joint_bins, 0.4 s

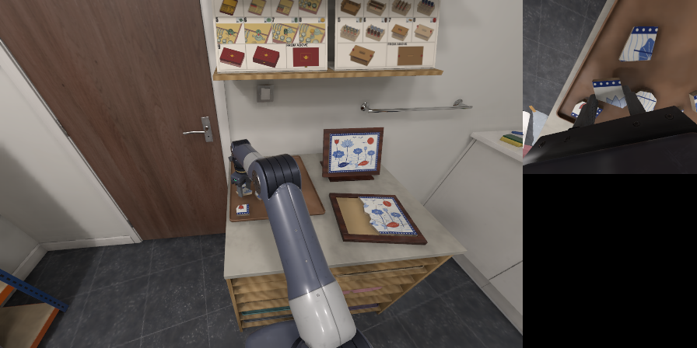R joints -15 62 42 0 76 -36, 666 162 874, 0 0 -100, 78 -63 0, 47. Torso joints 455. Base. Camera 27 146 1492, 77 -7 -63, -10 -100 0

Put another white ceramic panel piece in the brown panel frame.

150 108 156 128 120 134 86 128 128 128 128
